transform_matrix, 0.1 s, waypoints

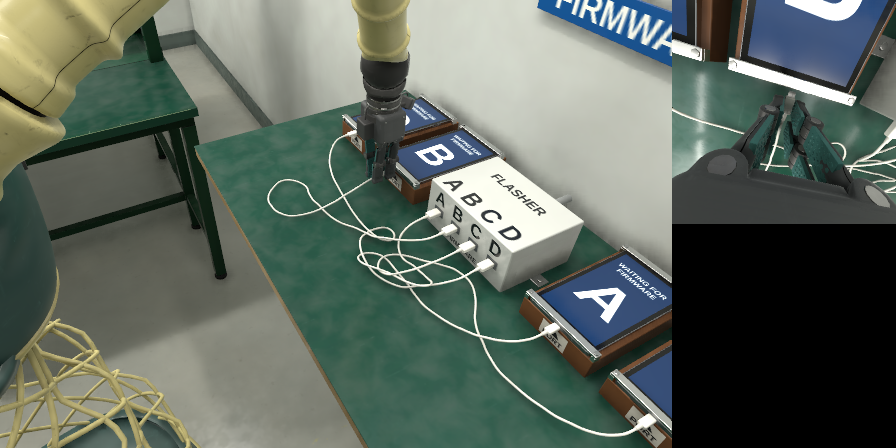R 779 -83 879, 3 0 -100, -22 -98 0, 12. Base. Camera 158 -675 1503, 48 57 -67, 76 -65 0
matrix: 0.976 -0.217 0.027 0.779 -0.217 -0.976 -0.004 -0.083 0.027 -0.002 -1.000 0.879; gripper: 0.012
base: 0.000 0.000 0.000

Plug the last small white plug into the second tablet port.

matrix: 0.974 -0.226 0.026 0.782 -0.226 -0.974 -0.004 -0.082 0.027 -0.002 -1.000 0.877; gripper: 0.000
base: 0.000 0.000 0.001
